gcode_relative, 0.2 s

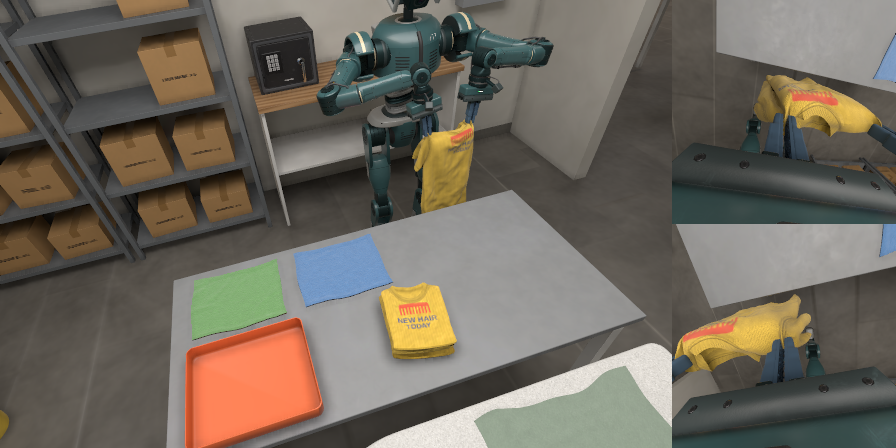R 420 -94 1112, 9 14 -99, 2 -99 -14, 4. L 420 73 1121, 9 -14 -99, -3 -99 14, 5. Base. Camera 1514 -686 1818, -72 15 -68, 28 96 -9

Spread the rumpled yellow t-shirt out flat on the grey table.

T1 G91 G1 X0.1 Y0.0 Z-9.0 A0.0 B0.0 C0.0 S6.1
T2 G91 G1 X0.0 Y0.0 Z-9.1 A0.0 B0.0 C0.0 S7.1
